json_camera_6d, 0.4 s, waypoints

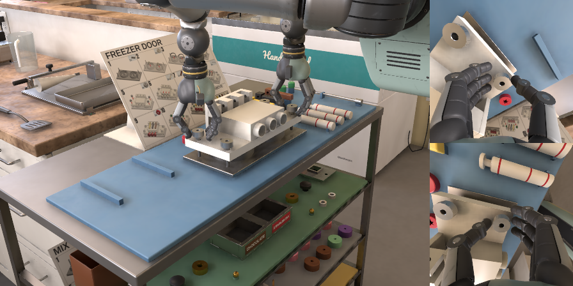R 219 -103 1338, 4 91 42, 92 12 -36, 35, tips 0 -27 145, 23 25 146, 0 26 147, -23 25 147. L -41 -29 1198, 4 91 41, -100 6 -5, 35, tips 0 27 145, 23 -25 146, 0 -26 147, -23 -25 146. Base. Camera 566, -4 -91 -42
{"right": {"position": [0.219, -0.103, 1.338], "rotation": [0.380, -0.400, 0.834, 0.924, 0.125, -0.361], "gripper": 0.035, "thumb": [0.000, -0.027, 0.145], "index": [0.023, 0.025, 0.146], "middle": [0.000, 0.026, 0.147], "ring": [-0.023, 0.025, 0.147]}, "left": {"position": [-0.041, -0.029, 1.198], "rotation": [0.072, 0.408, -0.910, -0.997, 0.064, -0.049], "gripper": 0.035, "thumb": [0.000, 0.027, 0.145], "index": [0.023, -0.025, 0.146], "middle": [0.000, -0.026, 0.147], "ring": [-0.023, -0.025, 0.146]}, "base": [0.000, 0.000, 0.000]}

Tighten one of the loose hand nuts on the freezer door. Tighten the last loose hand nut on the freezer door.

{"right": {"position": [0.219, -0.103, 1.338], "rotation": [-0.549, -0.327, 0.769, 0.835, -0.258, 0.486], "gripper": 0.036, "thumb": [0.000, -0.027, 0.145], "index": [0.023, 0.025, 0.146], "middle": [0.000, 0.026, 0.147], "ring": [-0.023, 0.024, 0.146]}, "left": {"position": [-0.042, -0.030, 1.198], "rotation": [0.861, 0.177, -0.476, -0.506, 0.376, -0.776], "gripper": 0.035, "thumb": [0.000, 0.027, 0.145], "index": [0.023, -0.024, 0.146], "middle": [0.000, -0.026, 0.147], "ring": [-0.023, -0.026, 0.146]}, "base": [0.000, 0.000, 0.000]}
